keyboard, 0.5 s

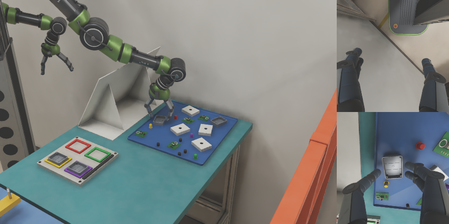R -33 799 1335, -1 100 -1, 97 1 -24, 52, tips 0 -35 146, 12 34 147, -12 34 147. L -569 750 1708, 12 99 1, -99 12 -12, 126, tips 0 75 145, 12 -74 147, -12 -74 147. Base. Camera 1695, 0 50 86, 100 -1 0

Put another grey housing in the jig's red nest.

R> f7
